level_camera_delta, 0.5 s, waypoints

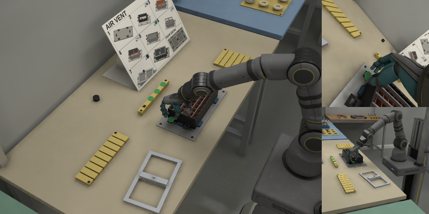R 20 1005 946, 0 100 0, -86 0 50, 22, tips 13 22 105, 21 56 106, 6 57 106. Base. Camera 1922, -1 71 70, 100 2 0

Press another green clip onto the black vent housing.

R453463575502500503513t500494500i499507499m500506500 B500500500
